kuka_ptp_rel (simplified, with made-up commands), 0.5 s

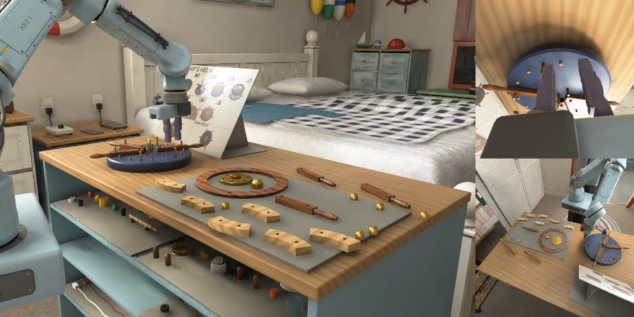R joints -55 48 -42 90 18 65 53, 548 280 99, 0 -1 -100, -93 -37 0, 26. Torso joints 506. Base. Camera 95 -767 332, 51 82 -25, 85 -52 1

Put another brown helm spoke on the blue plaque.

PTP_REL {A1 13.42, A2 -2.20, A3 -0.06, A4 4.62, A5 0.78, A6 -2.94, A7 -11.46}
